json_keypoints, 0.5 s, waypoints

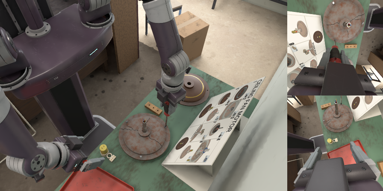R 369 -183 206, 4 58 -82, 100 -7 0, 94. L 465 114 201, 0 0 -100, -98 22 0, 33. Base. Camera 676 -288 865, -38 47 -80, 78 63 0
{"right": {"points": [364.1, -251.9, 304.1, 312.1, -179.0, 206.0, 425.8, -186.8, 206.0]}, "left": {"points": [465.3, 114.6, 321.0, 438.8, 120.2, 201.1, 490.8, 108.8, 200.9]}, "base": [0.0, 0.0, 0.000]}

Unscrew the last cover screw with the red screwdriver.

{"right": {"points": [364.0, -251.9, 304.1, 312.0, -179.0, 206.0, 425.7, -186.9, 206.1]}, "left": {"points": [466.8, 115.7, 320.7, 449.0, 104.1, 200.6, 486.5, 126.0, 200.8]}, "base": [-0.1, 0.1, 0.000]}
